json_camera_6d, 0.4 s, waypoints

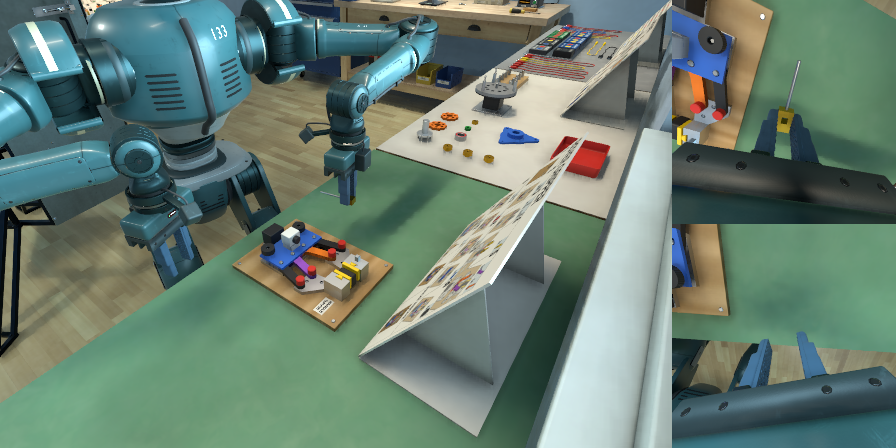R -272 64 658, 3 79 61, -35 58 -74, 33. L 25 -60 815, 2 79 61, 49 -54 68, 17. Base. Camera 1352, -2 -79 -61
{"right": {"position": [-0.272, 0.064, 0.658], "rotation": [0.938, 0.192, -0.288, -0.346, 0.581, -0.737], "gripper": 0.033}, "left": {"position": [0.025, -0.060, 0.815], "rotation": [-0.874, -0.281, 0.396, 0.485, -0.544, 0.684], "gripper": 0.017}, "base": [0.000, 0.000, 0.000]}

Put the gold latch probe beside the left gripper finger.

{"right": {"position": [-0.272, 0.064, 0.658], "rotation": [0.939, 0.194, -0.285, -0.344, 0.582, -0.737], "gripper": 0.033}, "left": {"position": [0.029, -0.039, 0.777], "rotation": [-0.948, 0.210, -0.238, -0.316, -0.578, 0.752], "gripper": 0.007}, "base": [0.000, 0.000, 0.000]}
